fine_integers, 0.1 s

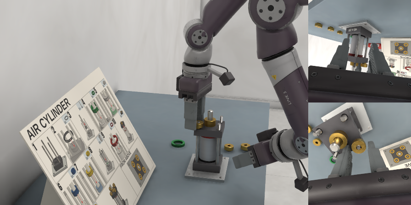R 515 20 139, 0 1 -100, 11 99 1, 35. L 367 73 88, 66 -48 -57, 59 81 0, 42. Base. Camera 173 1162 633, 34 -87 -35, -93 -37 1
51488,1966,13915,-1729,-31363,-104,3476,36704,7287,8809,6810,20960,-3591,4164,0,0,0

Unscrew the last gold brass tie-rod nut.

51437,2430,13917,4821,-30985,36,0,36702,7294,8811,6810,20961,-3592,4164,1,-2,0
